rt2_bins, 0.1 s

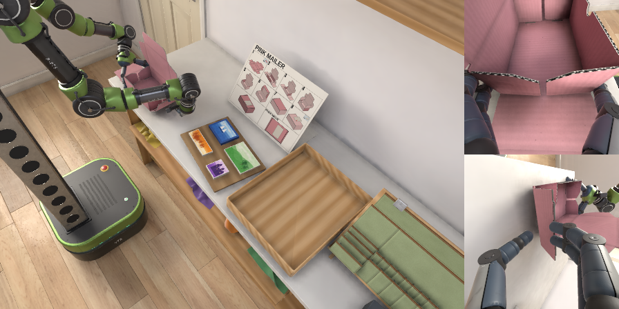R 483 -235 104, 0 80 -60, 0 60 80, 24, tips 0 -21 146, 12 20 147, -12 20 147. L 485 89 24, 7 -84 -54, -99 2 -15, 126, tips 0 85 139, 12 -84 139, -12 -77 144. Base. Camera 9 -1153 1089, 40 45 -80, 77 -63 4

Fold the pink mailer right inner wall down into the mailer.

0 128 130 125 130 128 128 206 128 128 128 128 128 128 128 128 128 128 128 128 128 128 128 0 128 128 128 128 128 128 128 128 128 128 128 128
